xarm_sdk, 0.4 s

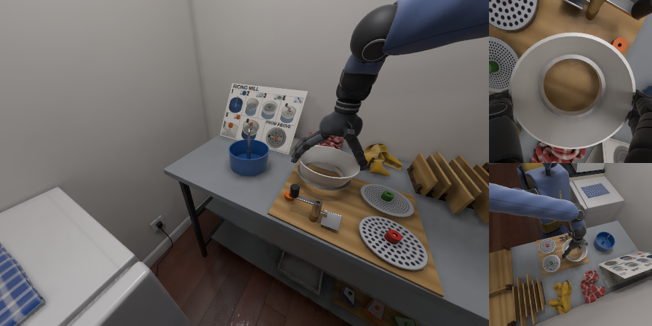R 655 -135 105, 1 1 -100, -1 100 1, 152, tips 0 -105 168, 15 108 166, -15 107 167. Base. Head 15 35. Camera 141 18 428, 79 21 -58, 26 -97 0
arm.set_servo_cartesian([655.5, -134.5, 104.8, 179.7, 0.3, -179.5])
arm.set_gripper_position(850)
arm.move_thumb(0.0, -104.7, 168.3)
arm.move_index(15.2, 107.6, 166.5)
arm.move_middle(-15.2, 107.0, 167.0)
base.move(0.0, 0.0, 0.0)
head.move(15.0, 35.1)

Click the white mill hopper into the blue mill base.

arm.set_servo_cartesian([661.1, -114.2, 161.0, 179.7, 0.3, -179.5])
arm.move_thumb(0.0, -83.9, 177.7)
arm.move_index(15.2, 88.6, 175.5)
arm.move_middle(-15.2, 90.9, 174.9)
base.move(-0.1, 0.0, 0.0)
